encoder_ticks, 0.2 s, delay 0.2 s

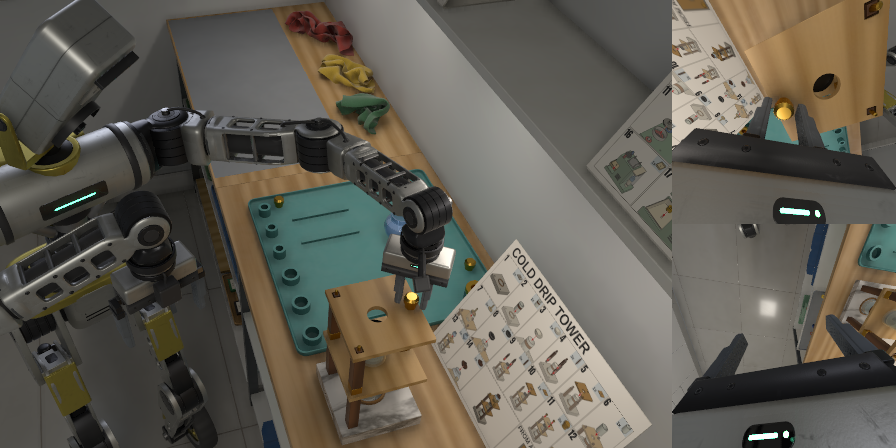R joints 105 11 -75 86 -76 108 -100, 403 4 361, 0 0 -100, 0 100 0, 110. L joints 100 41 -88 48 90 -102 131, 566 382 289, 0 0 -100, -84 -55 0, 34. Torso joints 443. Base. Camera 1059 -234 1205, -54 48 -69, 63 77 4
3238,2173,1194,3031,1182,3278,906,110,3187,2511,1050,2599,3070,888,3538,34,443,0,0,2048

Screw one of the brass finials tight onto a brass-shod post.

3238,2173,1194,3031,1182,3278,905,110,3187,2510,1050,2598,3070,887,3537,0,443,0,0,2048
